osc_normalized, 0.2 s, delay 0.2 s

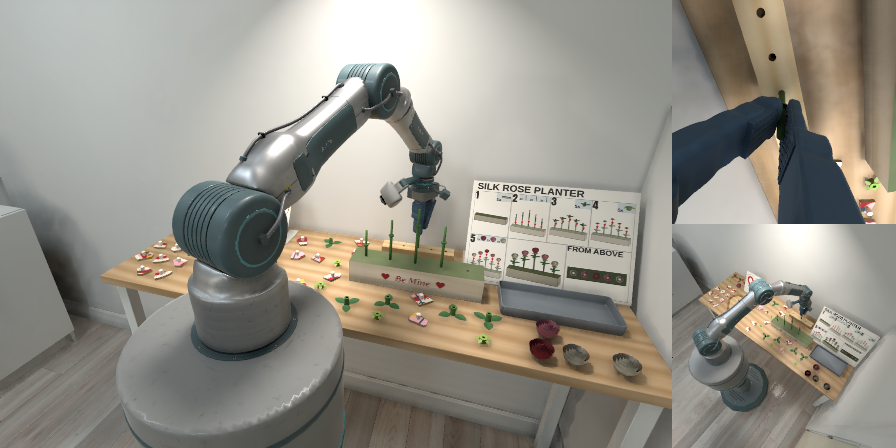R 687 -250 105, 0 0 -100, -83 55 0, 5. Base. Camera -380 -281 600, 87 25 -41, 27 -96 -2

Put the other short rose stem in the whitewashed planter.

[-0.015, -0.029, 0.239, 0.001, -0.005, 0.000, 1.00, 0.000, 0.000, 0.000]
